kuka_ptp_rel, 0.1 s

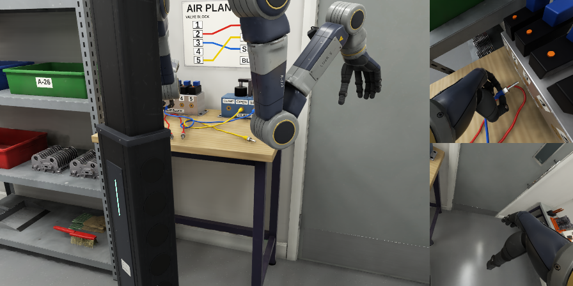R joints 9 15 10 126 9 -106 -14, 417 -266 1071, 0 0 -100, 100 0 0, 96, tips 15 -12 123, 21 106 124, 4 106 125, -13 107 122, -28 104 102. L joints 42 30 11 64 -22 -73 76, 393 621 878, 35 -8 -94, 48 -84 25, 3, tips 18 -34 106, 18 -59 108, 7 -45 63, -10 -43 56, -22 -42 51. Torso joints 707. Base. Camera -486 -710 1276, 62 70 -34, 75 -67 -1

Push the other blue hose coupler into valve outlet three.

L: GRIP(0.0)
